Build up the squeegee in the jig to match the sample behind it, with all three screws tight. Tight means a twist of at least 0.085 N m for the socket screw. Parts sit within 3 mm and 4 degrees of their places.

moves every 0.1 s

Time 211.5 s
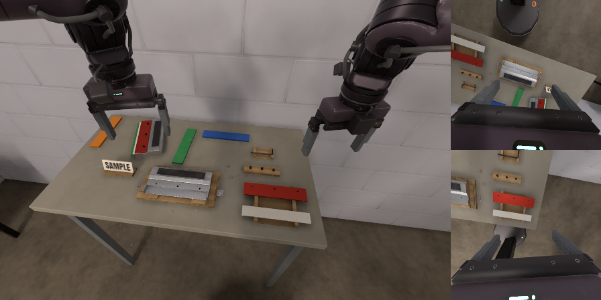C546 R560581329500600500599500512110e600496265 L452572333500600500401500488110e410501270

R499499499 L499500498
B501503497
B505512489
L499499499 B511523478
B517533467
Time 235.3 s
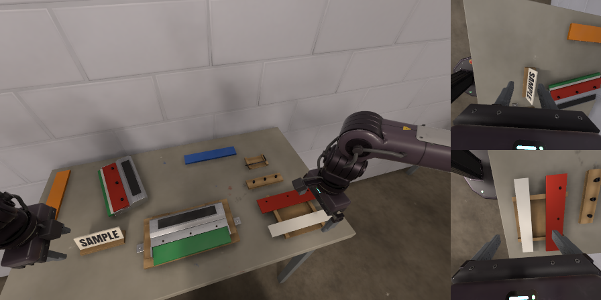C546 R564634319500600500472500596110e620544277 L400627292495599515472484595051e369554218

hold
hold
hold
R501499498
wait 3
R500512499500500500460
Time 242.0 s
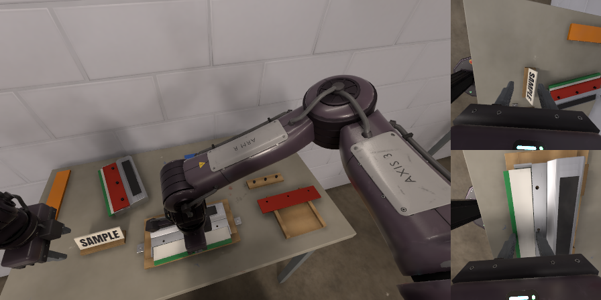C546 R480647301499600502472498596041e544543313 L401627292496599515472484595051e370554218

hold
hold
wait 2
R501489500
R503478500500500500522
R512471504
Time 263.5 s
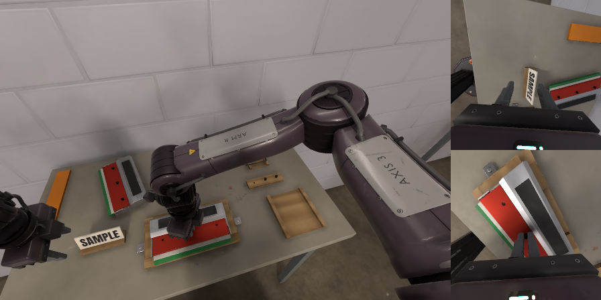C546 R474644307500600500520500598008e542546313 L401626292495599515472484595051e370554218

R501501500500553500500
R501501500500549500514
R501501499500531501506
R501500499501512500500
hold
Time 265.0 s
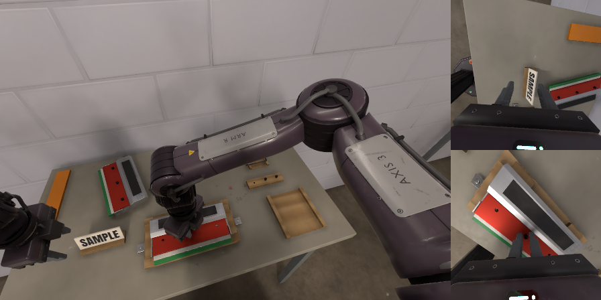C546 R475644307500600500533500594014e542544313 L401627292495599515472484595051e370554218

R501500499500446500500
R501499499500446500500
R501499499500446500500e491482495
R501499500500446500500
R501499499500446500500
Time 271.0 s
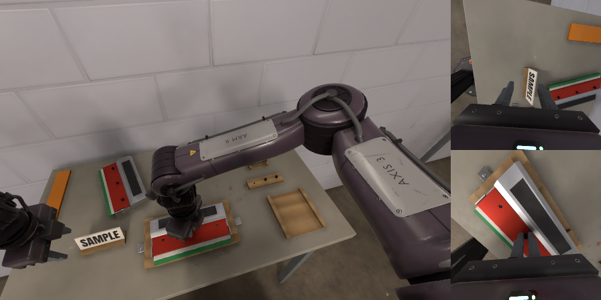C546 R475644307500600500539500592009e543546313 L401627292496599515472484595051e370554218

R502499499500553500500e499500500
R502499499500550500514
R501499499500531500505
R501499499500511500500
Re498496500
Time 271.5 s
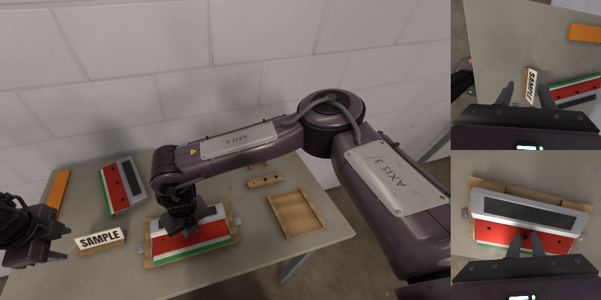C546 R475644307500600500583500555019e543549313 L401627292495599515472484595051e370554218

hold
hold
hold
hold
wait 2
R501500499500477500500
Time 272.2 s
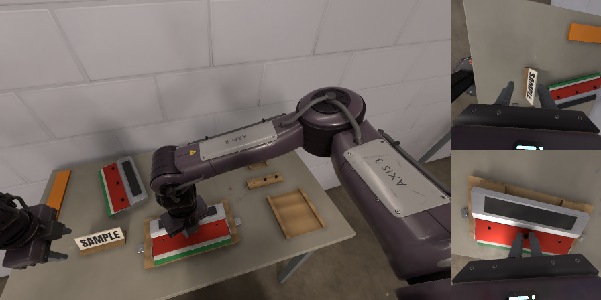C546 R474645307500600500581500559014e542548313 L401627292496599515472484595051e370554218

R501500499500454500500
R501499499500447500500e493483497
R501499499500446500500
R501499499500446500500
R501499499500446500500e491482495
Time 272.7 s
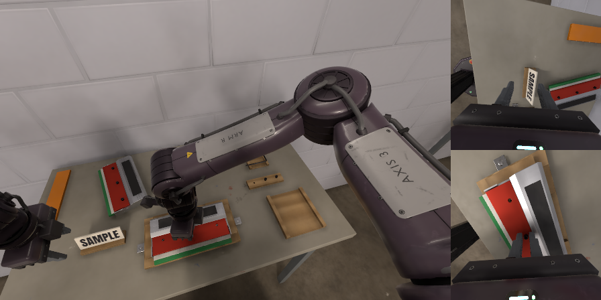C546 R474644307500600500492500600014e540540312 L401627292495599515472484595051e370554218

R502499499500446500500
R501499499500446500500
R501499499500446500500
R501499499500446500500e489483492
R501499499500446501500
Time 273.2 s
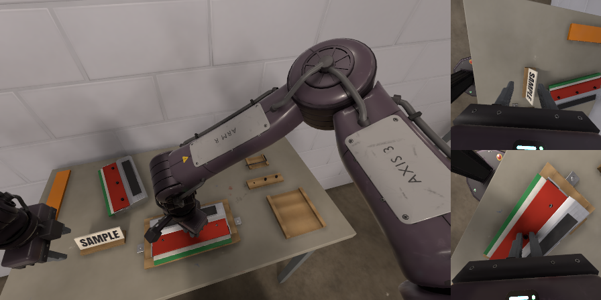C546 R474644307500600500410500544014e535530308 L401627292495599515472484595051e370554218

R501499499501446501500e493489494
R501499499501446500500e495495497
R501499500500446500500e497500499
R501500500500446500500e500503501
R502500499500446500500e499501500
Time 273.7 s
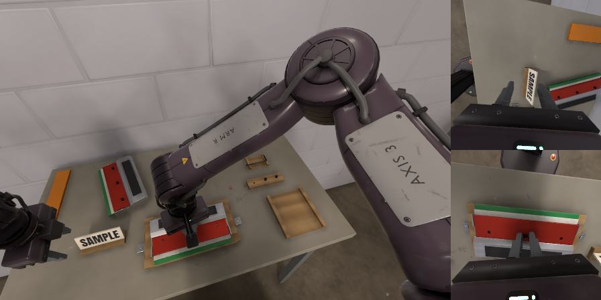C546 R475644307500600500416500446014e533527307 L401627292495599515472484595051e370554218

R501499499500446500500e498499499
R501499499500446500500e499502500
R501499499500446500500e500504501
R501499499500446500500e499500500
R501499499501446500500e498500500
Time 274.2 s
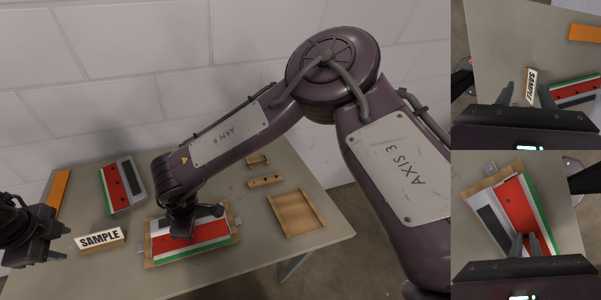C546 R475644307500600500504500400014e533527306 L401627292496599515472484595051e370554218

R501500499500446500500e498502500
R501500499500446500500e499501500
R501499499500446500500e500500500
R501499499500446500500e499500500
R501499499500446500500e496498498
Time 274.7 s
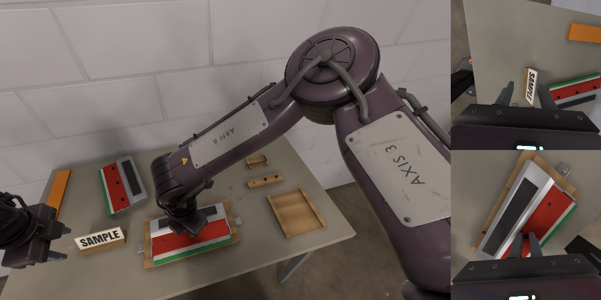C546 R474644307500600500588500452014e533527306 L401627292496599515472484595051e370554218

R501499499500446500500
R502500499500450500500
R501499499500469500500
R501499499
R502500499500499500500
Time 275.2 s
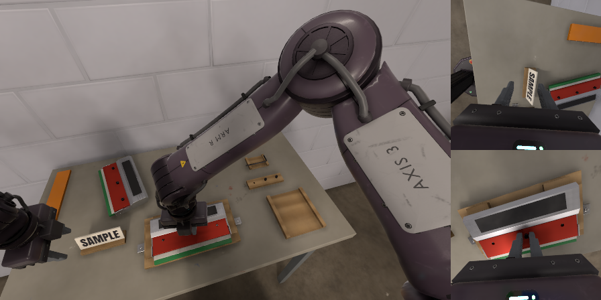C546 R474644307500600500600500508014e530522304 L401627292496599515472484595051e370554218

R502500500500500500486
hold
R501499499
hold
R501499498501504500500
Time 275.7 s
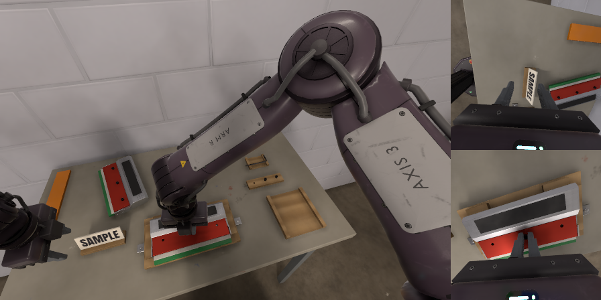C546 R475644307500600500600500508008e530522304 L401627292496599515472484595051e370554218

R501499498500523500500
R501499498500543501500
R501499499500552501500
R500499499500554501500
R500499499500554501500
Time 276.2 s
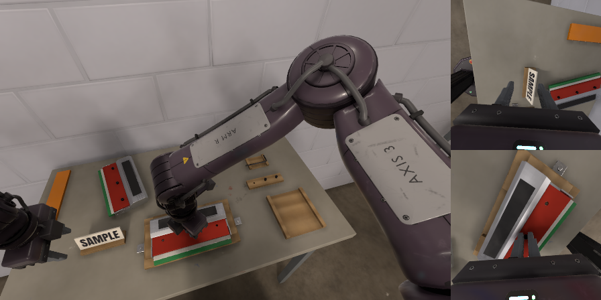C546 R475644307500600501572500430008e534529308 L401627292495599515472484595051e370554218

R500499499500554501500
R500499499500554501500
R500499499500554501500
R500499500500554501500
R500499500500554501500
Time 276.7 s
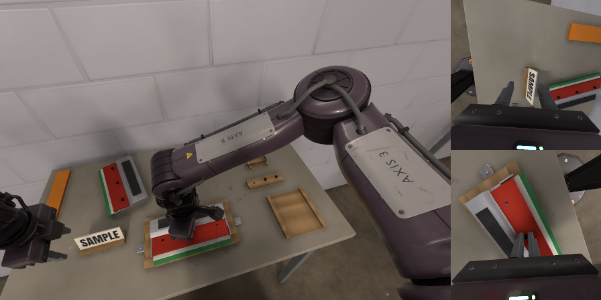C546 R475645307500600500477500403008e539539312 L401627292496599515472484595051e370554218

R501499500500554501500
R501499500500554501500e504514502
R501499500500554500500
R501499500500554500500e499506500
R501499500500554501500e500500500
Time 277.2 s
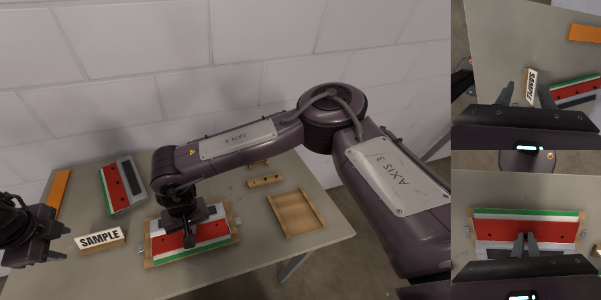C546 R475644307500600500405500470008e542546313 L401627292496599515472484595051e370554218

R501499500501554500500e499497500
R501499500501554500500e499500500
R501499500500554500500e499500500
R501499500500554500500e499502500
R502499500500554500500e497500499
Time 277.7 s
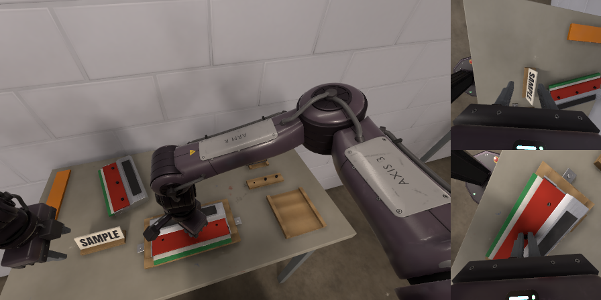C546 R474644307500600500419500558008e542546313 L401626292496599515472484595051e370554218

R502499500500554500500e497497499
R502499500501554500500e499498500
R502499500501554500500e499499500
R502499499500554500500e499502500
R502499499500554500500e499501500
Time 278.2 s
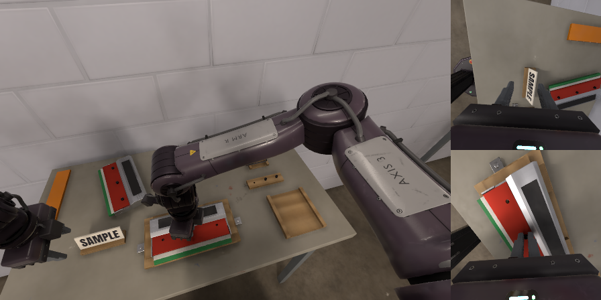C546 R474644307500600500519500598008e542546313 L401627292496599515472484595051e370554218

R502499499500554500500e499501500
R502499499500554500500
R502499499500550500514
R501499499500531500506
hold
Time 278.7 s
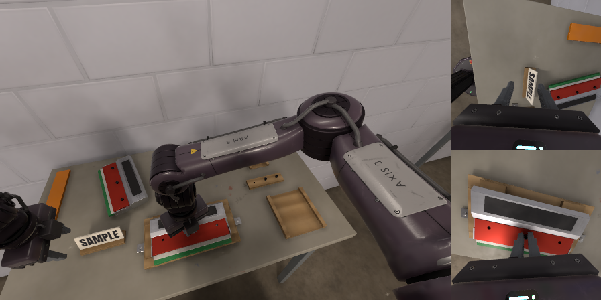C546 R474644307500600500583499556008e543550313 L401626292495599515472484595051e370554218

hold
hold
hold
hold
hold
hold
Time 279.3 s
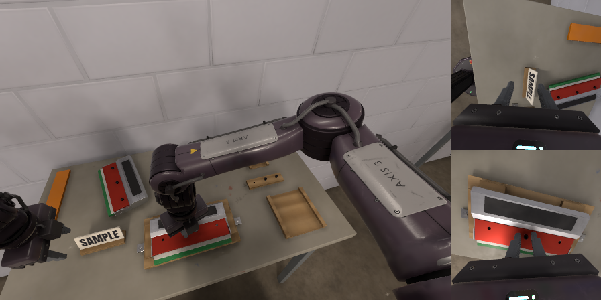C546 R474644307500600500583499556015e543550313 L401626292496599515472484595051e370554218

hold
hold
hold
R501499499500478500500e496491499
R501499499500455500500 Le499497501
R502499499500447500500
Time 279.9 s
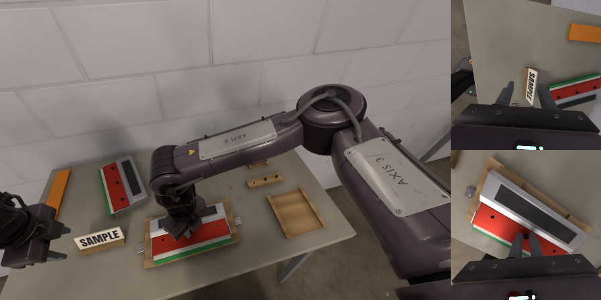C546 R474644307500600500560500580014e542547313 L401627292496599515472484595051e370554218

R502500499500446500500
R502500499500446500500e493486497
R501499499500446500500
R501499499500446500500e491482495
R501499499500446500500
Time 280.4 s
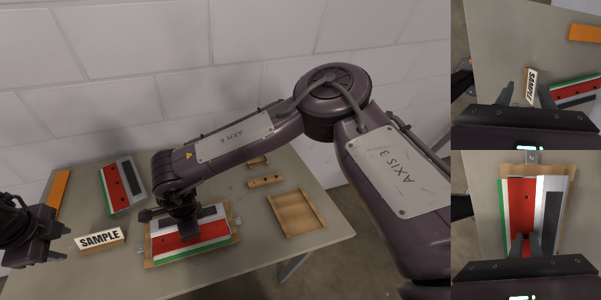C546 R475644307500600500453500588014e539538311 L401627292495599515472484595051e370554218

R501499499500446500500
R501499499500446500500e489483493
R501499499500446500500
R501499499500446500500
R501499499500446501500
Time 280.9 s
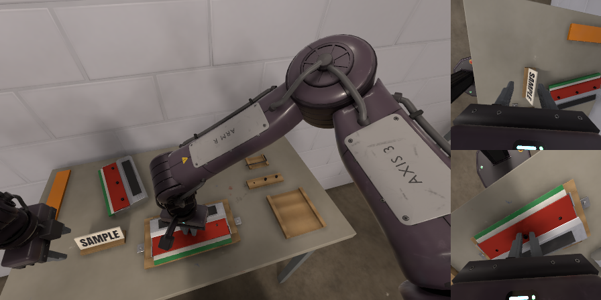C546 R474644307500600500400500504014e534529308 L401627292496599515472484595051e370554218

R501499499500446501500e495493496
R502499500501446500500e498500499
R501500500501446500500e499503501
R501500499500446500500e500502501
R501499499500446500500e499501500
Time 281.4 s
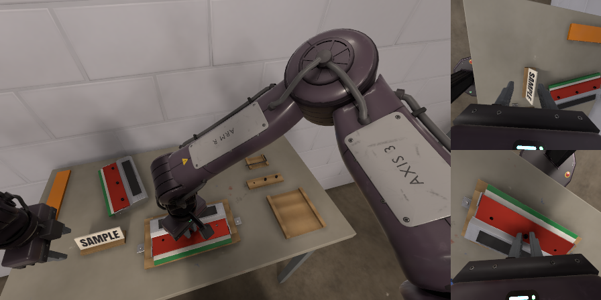C546 R475645307500600500445500417014e533527307 L401627292495599515472484595051e370554218

R501499499500446500500e500500500
R501499499500446500500e498500499
R501499499500446500500e499501500
R501499499500446500500e500503501
R501500499500446500500e499500500
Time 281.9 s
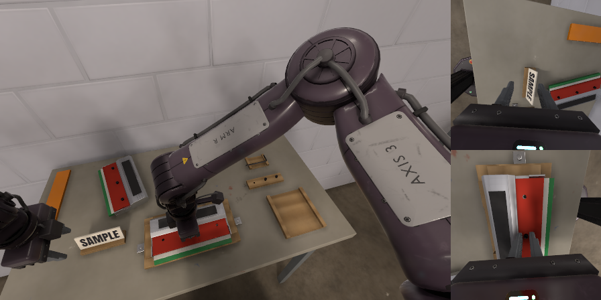C546 R475644307500600500543500410014e533527307 L401627292496599515472484595051e370554218

R501500499500446500500e497499499
R501499499501446500500e499501500
R501499499501446500500
R502499499500446500500
R502499499500450499500
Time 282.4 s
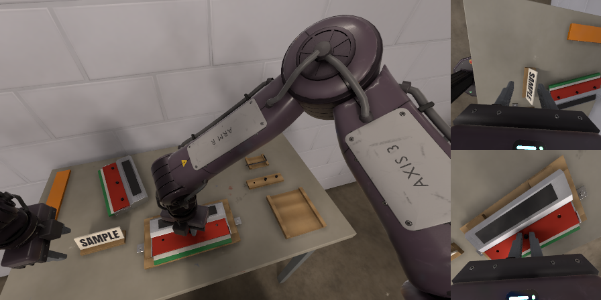C546 R475644307500600500598500481014e531524305 L401627292495599515472484595051e370554218

R501500499500469499500
hold
R501499500500499501500
R502499500500500501486
R502499499
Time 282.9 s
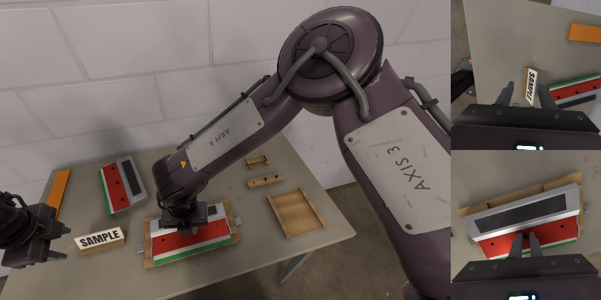C546 R475644307500600500600500509014e529521303 L401627292495599515472484595051e370554218

hold
hold
hold
hold
R501499499500504500500
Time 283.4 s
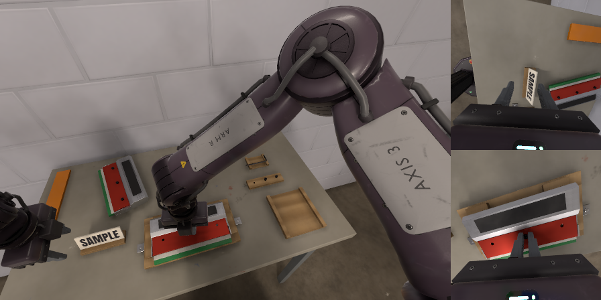C546 R475644307500600500600500508009e530521303 L401627292496599515472484595051e370554218

R500499499500523500500
R500499499500544500500
R501500499500552501500
R501500499500554501500
R501500499500554501500
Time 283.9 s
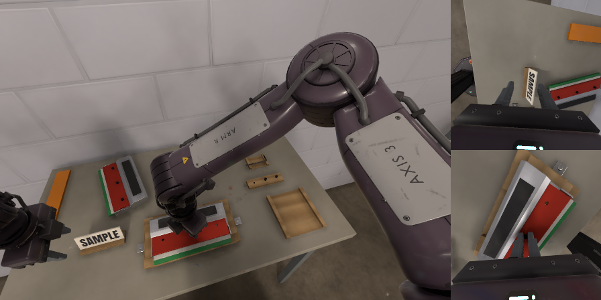C546 R475644307500600500571500430009e534528307 L401627292496599515472484595051e370554218

R501500499500554501500
R501500499500554500500
R501500499500554500500
R501500499500554501500
R501500499500554501500
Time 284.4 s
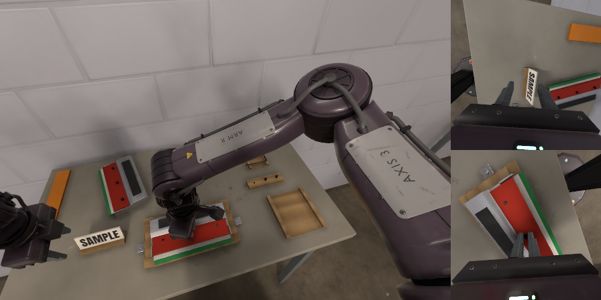C546 R475644307500600500477500403009e539538311 L401627292496599515472484595051e370554218

R501500499500554501500
R501500499500554501500
R501500499500554500500
R501500499500554500500e498504500
R501500499500554501500
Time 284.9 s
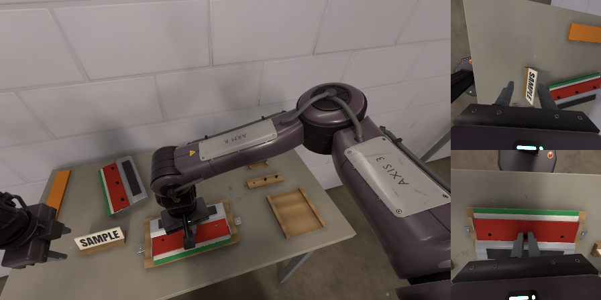C546 R475645307500600500405500470009e542546313 L401627292496599515472484595051e370554218

R501500499500553501500e498501499
R501500499500554500500e498500500 Le499500501
R501500499500554500500e496500499
R501500499500554500500e498499500
R501500499500554501500e497499499
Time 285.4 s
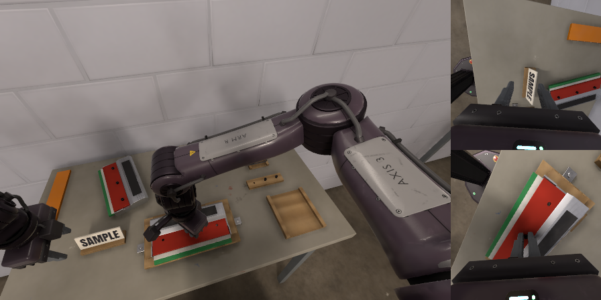C546 R475645307500600500425500567009e542547313 L401627292496599515472484595051e370554218

R501500499500554501500e500502500
R501500499500554501500e500501500
R501500499500554500500e499502500
R501500499500554500500e499500500
R501500499500554500500e499498500
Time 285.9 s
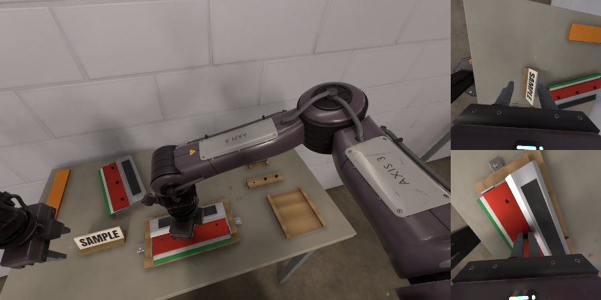C546 R475644307500600500519500598009e542546313 L401626292496599515472484595051e370554218

R501500499500553500500e498500500
R501500499500554501500
R501500499500550501514
R501500499500531500505e500509500
R501500499500511500500
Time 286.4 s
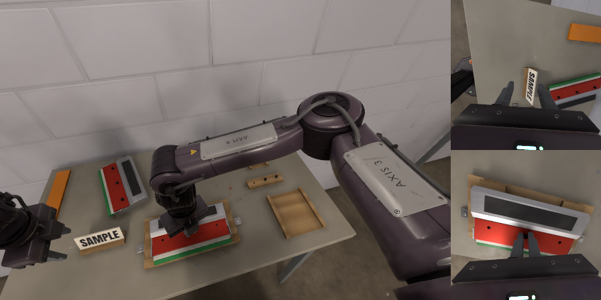C546 R474644307500600501583499556017e543550313 L401627292495599515472484595051e370553218

hold
hold
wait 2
R501499499
hold
hold
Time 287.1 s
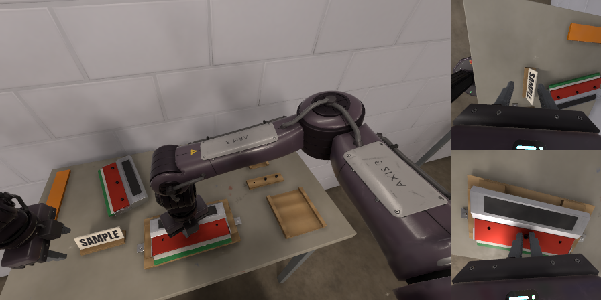C546 R474644307500600500583500556014e543550313 L401626292495599515472484595051e370554218

R501499499500477500500
R501499499500454500500e496486499
R501499499500447500500
R501499499500446500500
R501499499500446500500e493483497
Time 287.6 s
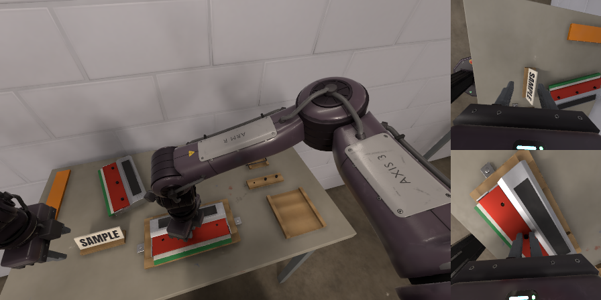C546 R474644307500600500512500599014e541544313 L401626292496599515472484595051e370554218

R501499500500446500500
R501500499500446500500
R502500499500446500500e492483495
R502499499501446500500
R501499499501446500500
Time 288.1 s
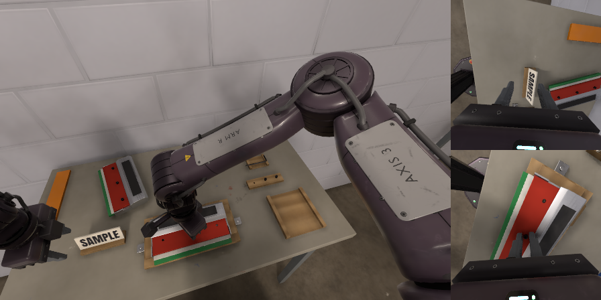C546 R475645307500600501421500561014e537534310 L401627292495599515472484595051e370554218

R501499499500446500500e489483492
R501499499500446500500
R501499499500446500500e492489494
R501499499500446500500e497496498
R501499500500446500500e497500499
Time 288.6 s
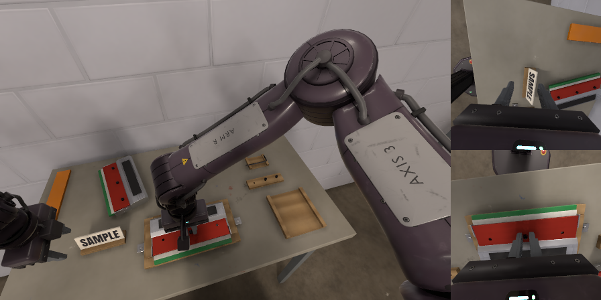C546 R475645307500600500407500464014e533527307 L401627292496599515472484595051e370554218

R501499500500447500500e500502501
R501499499500446500500e499500500
R501499499500446500500e498499499
R501499499500446500500e499502500
R501500499500446500500e501503501
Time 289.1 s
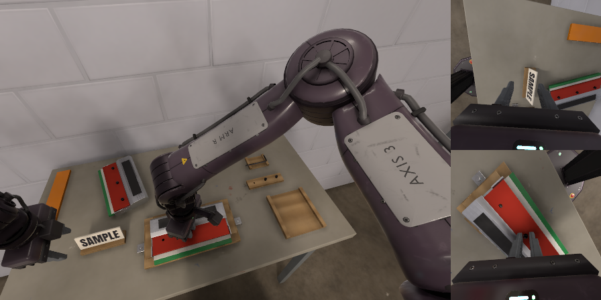C546 R475644307500600500483500401014e533527307 L401627292496599515472484595051e370554218

R501500499500446500500e498500499
R501499499500446500500e498499499
R501499499500446500500e500501501
R501500499500446500500e500502501
R501499500500446500500e499501500
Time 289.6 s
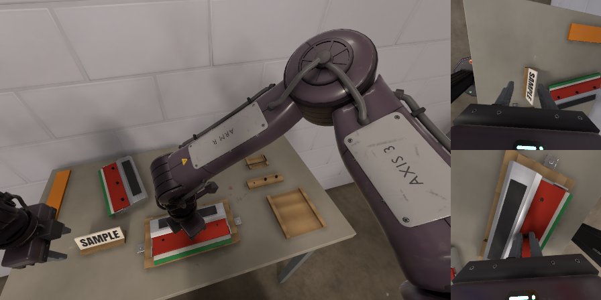C546 R474645307500600500576500435014e533527307 L401627292496599515472484595051e370554218

R501499499500446500500
R501499499500446500500
R502500499500450500500
R502499499500469500500
R501499499500489500500
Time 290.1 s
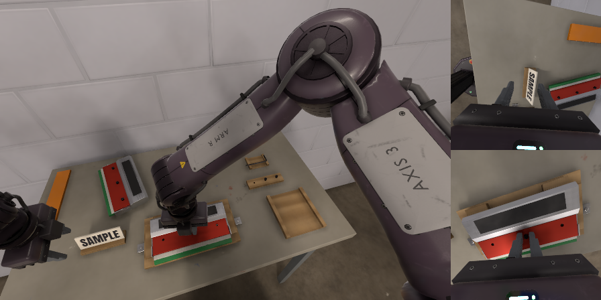C546 R475645307500600500600500508014e529522303 L401627292496599515472484595051e370554218

hold
R501500499500501500486
hold
R501499499
hold
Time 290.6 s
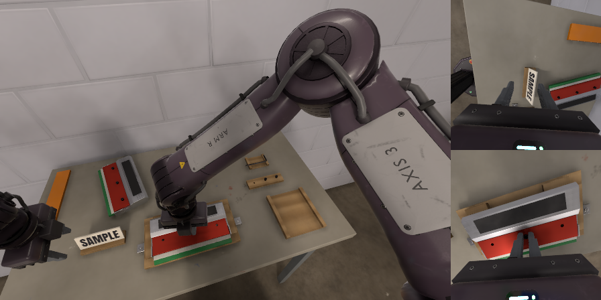C546 R475645307500600500600500508009e529522303 L401627292496599515472484595051e370554218

hold
hold
R501499499500503501500
R501499499500522501500
R501499499500543500500
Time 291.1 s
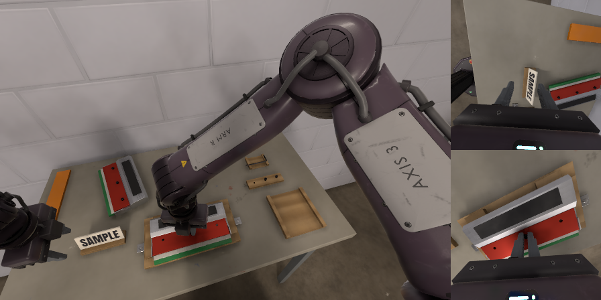C546 R475645307500600500599500484008e531523304 L401627292496599515472484595051e370554218

R501499499500553500500
R501499499500554501500
R501499499500554501500
R501499499500554500500
R501499499500554500500
